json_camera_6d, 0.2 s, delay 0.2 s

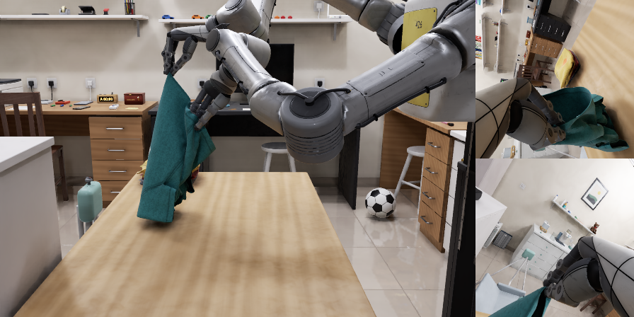R -176 -231 1220, -42 85 33, -86 -48 14, 0, tips 17 44 135, 26 55 136, 6 52 136, -11 51 132. L -99 -87 1181, -58 81 8, 18 23 -96, 0, tips 17 -42 135, 25 -55 136, 6 -52 136, -11 -51 131. Base. Camera 1222, 0 -97 -24
{"right": {"position": [-0.176, -0.231, 1.220], "rotation": [-0.282, 0.226, -0.932, -0.863, -0.484, 0.144], "gripper": 0.000, "thumb": [0.017, 0.044, 0.135], "index": [0.026, 0.055, 0.136], "middle": [0.006, 0.052, 0.136], "ring": [-0.011, 0.051, 0.132]}, "left": {"position": [-0.099, -0.087, 1.181], "rotation": [0.791, 0.545, 0.280, 0.181, 0.228, -0.957], "gripper": 0.000, "thumb": [0.017, -0.042, 0.135], "index": [0.025, -0.055, 0.136], "middle": [0.006, -0.052, 0.136], "ring": [-0.011, -0.051, 0.131]}, "base": [0.000, 0.000, 0.000]}

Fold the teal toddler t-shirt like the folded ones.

{"right": {"position": [-0.173, -0.225, 1.221], "rotation": [-0.094, 0.227, -0.969, -0.884, -0.466, -0.023], "gripper": 0.000, "thumb": [0.019, 0.061, 0.129], "index": [0.023, 0.044, 0.132], "middle": [0.006, 0.047, 0.133], "ring": [-0.011, 0.052, 0.132]}, "left": {"position": [-0.101, -0.101, 1.152], "rotation": [0.828, 0.497, 0.260, 0.173, 0.215, -0.961], "gripper": 0.000, "thumb": [0.019, -0.060, 0.128], "index": [0.022, -0.043, 0.132], "middle": [0.006, -0.047, 0.133], "ring": [-0.011, -0.052, 0.131]}, "base": [0.000, 0.000, 0.000]}
